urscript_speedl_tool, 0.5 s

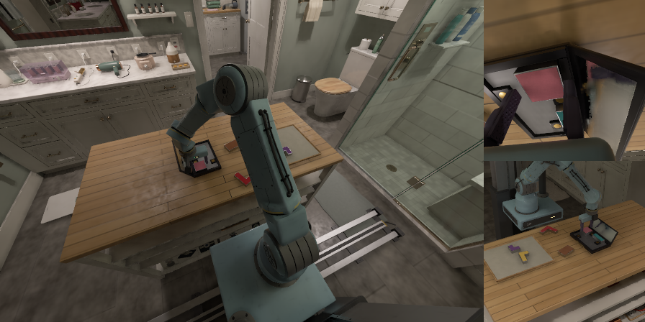R -224 582 462, 0 100 0, -91 0 -41, 57. Camera 633, 0 77 64, 100 0 0

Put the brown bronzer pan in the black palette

speedl(in_tool([-0.054, -0.091, -0.035, 0.00, 0.00, 0.79]), a=5)
rq_move(3)
